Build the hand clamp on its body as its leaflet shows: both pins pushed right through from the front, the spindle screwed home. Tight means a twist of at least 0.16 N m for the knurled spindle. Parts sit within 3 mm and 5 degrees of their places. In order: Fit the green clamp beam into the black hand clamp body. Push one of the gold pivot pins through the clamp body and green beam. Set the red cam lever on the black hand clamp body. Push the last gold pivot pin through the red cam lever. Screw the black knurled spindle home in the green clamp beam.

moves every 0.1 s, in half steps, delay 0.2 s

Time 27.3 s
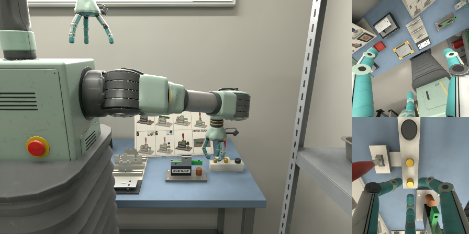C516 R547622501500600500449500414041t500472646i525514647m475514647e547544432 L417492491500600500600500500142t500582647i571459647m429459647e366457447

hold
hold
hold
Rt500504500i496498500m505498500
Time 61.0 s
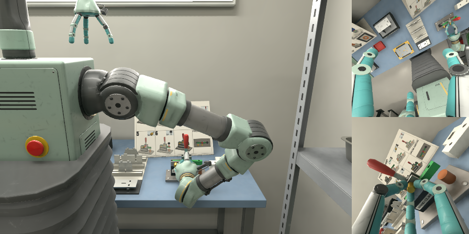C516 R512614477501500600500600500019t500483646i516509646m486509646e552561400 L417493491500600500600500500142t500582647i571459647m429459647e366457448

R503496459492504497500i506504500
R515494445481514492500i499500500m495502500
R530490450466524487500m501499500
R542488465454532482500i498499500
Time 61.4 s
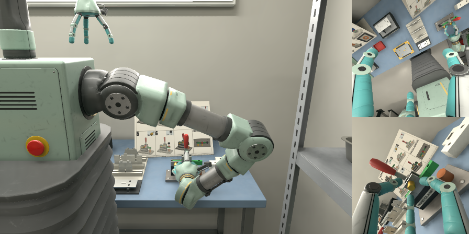C516 R512614475501501600500600499046t500472646i528516646m473516646e553560399 L417492491500600500600500500142t500582647i571459647m429459647e366457448

R549486484444536480500m503498500
R553486496439538479500
R559488505436536484500
R567490515434536491500
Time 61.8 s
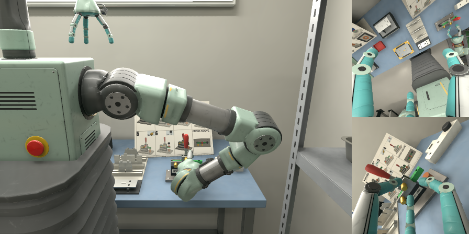C516 R519614468518522596506597476043t500471646i525515646m474515646e556552396 L417492491500600500600500500142t500582647i571459647m429459647e366457448

R577494529435534500500
R585496542433532511500
R594498554435530522500
R599498565439530532500
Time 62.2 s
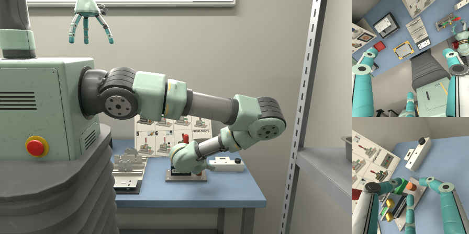C516 R530613470538552576504582442042t500471646i525515646m475514646e558543397 L417492491500600500600500500142t500582647i571459647m429459647e366457448

R600498573443528539500
R597500578447526544500
R590500578453522546500
R580502572460518543500
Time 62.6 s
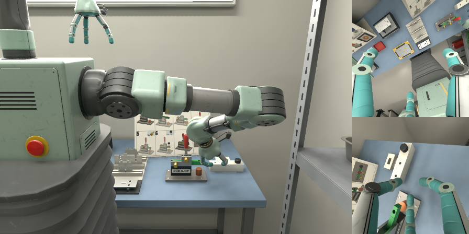C516 R549615481537583542479552417042t500471646i525515646m475514646e559536401 L417492491500600500600500500142t500582647i571459647m429459647e366457448

R574502563465516539500e471532596
R565502554468514534500
R552504544474512528500
R542508535481510521500
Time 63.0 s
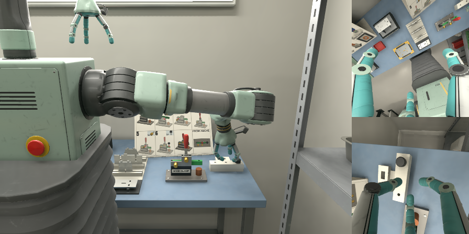C516 R563616492518597518460524412042t500471646i525515646m475514646e555541415 L417492491500600500600500500142t500582647i571459647m429459647e366457448

R535512527485508516500
R533514526486508515500
R530514524486508515500
R521522516489506510500
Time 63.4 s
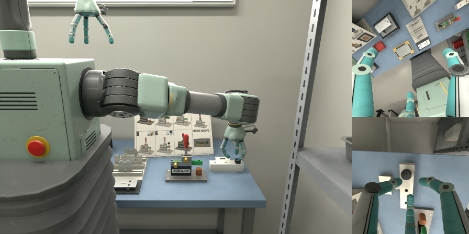C516 R569618497507600507453509412042t500471646i525515646m475514646e550544425 L417492491500600500600500500142t500582647i571459647m429459647e366457448

R508530505
R501528496
R499518494
R499506494
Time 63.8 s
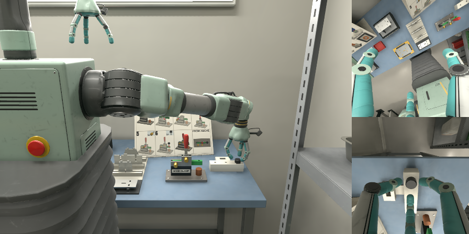C516 R573622501500600500450500413042t500471646i525515646m475514646e541548439 L417492491500600500600500500142t500582647i571459647m429459647e366457447

hold
hold
hold
hold
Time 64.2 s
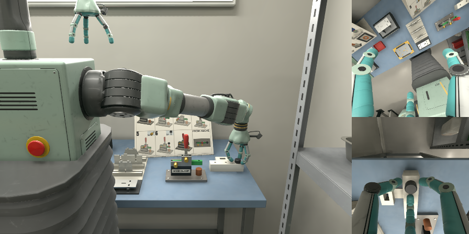C516 R574625501500600500450500413042t500471646i525515646m475514646e540549440 L417492491500600500600500500142t500582647i571459647m429459647e366457447

hold
R494494494
hold
hold
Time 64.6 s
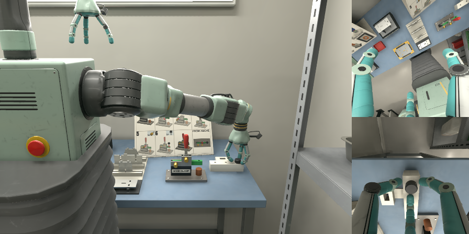C516 R573625501500600500450500413042t500471646i525515646m475514646e540549440 L417492491500600500600500500142t500582647i571459647m429459647e366457448

R494494494
hold
hold
hold
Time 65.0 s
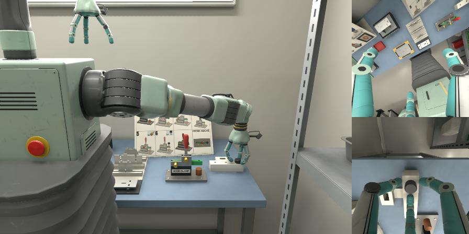C516 R573625501500600500450500413042t500471646i525515646m475514646e540549439 L417492491500600500600500500142t500582647i571459647m429459647e366457447

Rt500504500i497498500m503499500
Ri496498500
Rt500504500i496498500m503498500
Rt500504500i496498500m503498500
Rt500504500i496497500
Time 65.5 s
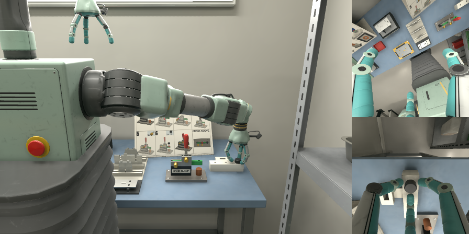C516 R573625500500600500450500413036t500475646i522513646m477513646e541549439 L417492491500600500600500500142t500582647i571459647m429459647e366457448

Rt500504500i496497500m503498500
Rt500504500i496497500m503498500
Rt500505500i496498500m503498501
Rt500499500i501500500m503498501
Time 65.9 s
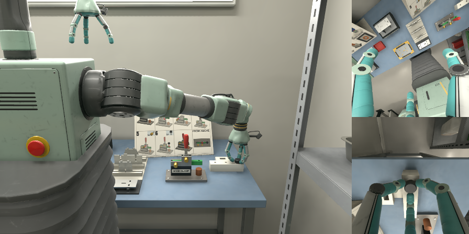C516 R573625500500600500450500413027t500480647i518511647m481511646e541549439 L417492491500600500600500500142t500582647i571459647m429459647e366457447

Rt500501499i498498499m501500500
R498494496t500507497i491494496m507496496
R498488496t500511496i486492494m511494494
R498476496i487493494
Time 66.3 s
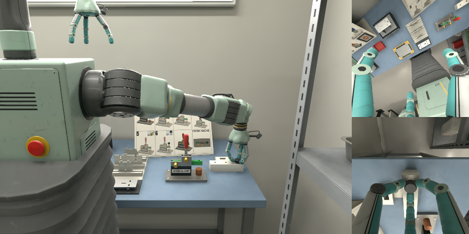C516 R573625500500600500450500413026t500480647i518510647m482510647e541549439 L417492491500600500600500500142t500582647i571459647m429459647e366457448

R495460497
R496444495
R496438495
R496440495
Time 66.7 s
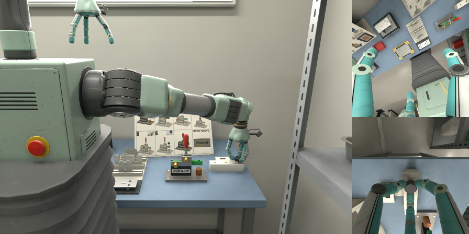C516 R573621501500600500450500413023t500481646i517510647m483510646e542548438 L417492491500600500600500500142t500582647i571459647m429459647e366457448

R495454497
R495468497
hold
hold
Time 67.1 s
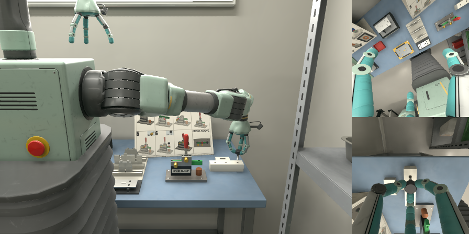C516 R573612500500600500450500413023t500481646i517510647m483510646e544544436 L417492491500600500600500500142t500582647i571459647m429459647e366457447

hold
hold
R473484490500486500500
R448474480500468500500
R423462471499446502500
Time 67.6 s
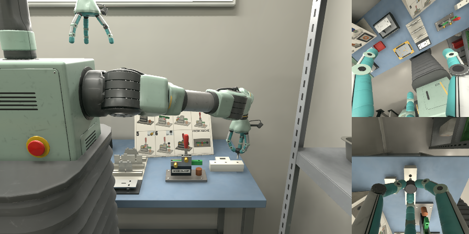C516 R573612500500600500450500413023t500481646i517510647m483510646e545543435 L417492491500600500600500500142t500582647i571459647m429459647e366457448

R412458464499430502500i487492493m511494494
R407458463499422502500t500511495i486491492m513493493
R407462463497418501500t500512494i484490491m514492492
R405466466496416502500t500513494m515491492e511484479
